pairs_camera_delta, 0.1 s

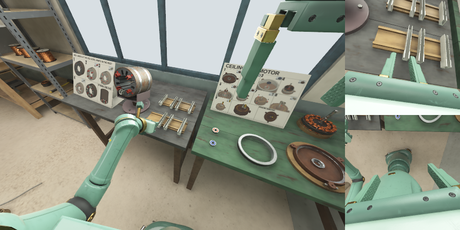R 167 -33 166, 0 71 70, 99 11 -12, 110. L -102 42 612, 29 0 96, 92 28 -28, 30. Base. Camera 530, 0 -71 -70

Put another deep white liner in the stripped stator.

R: position x=+0 y=+0 z=+0 | L: position x=+12 y=+9 z=+4 rotation rx=+0.1 ry=+0.1 rz=+0.0 | base forward=+0 left=+0 turn_left=+0.0
